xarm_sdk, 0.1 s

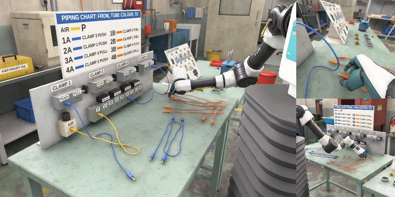R 344 -642 29, 39 -32 -87, -63 -77 0, 14, tips 15 26 124, 15 67 125, 7 43 74, -10 40 66, -21 39 60. Base. Camera 486 638 528, 0 -92 -38, -100 0 1
arm.set_servo_cartesian([344.4, -642.2, 28.9, -180.0, -29.9, -39.4])
arm.set_gripper_position(123)
arm.move_thumb(14.9, 26.4, 124.1)
arm.move_index(15.1, 67.1, 125.3)
arm.move_middle(6.6, 43.3, 74.0)
arm.move_ring(-9.9, 40.0, 65.9)
arm.move_little(-21.2, 38.8, 59.7)
base.move(0.0, 0.0, 0.0)

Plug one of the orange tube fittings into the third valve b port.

arm.set_servo_cartesian([344.2, -642.8, 28.1, -179.9, -30.0, -39.1])
arm.set_gripper_position(124)
arm.move_thumb(14.9, 26.5, 124.1)
arm.move_index(15.2, 67.3, 125.0)
arm.move_middle(6.5, 43.5, 74.2)
arm.move_ring(-9.9, 39.9, 65.9)
arm.move_little(-20.7, 38.8, 59.1)
base.move(0.0, -0.1, 0.0)
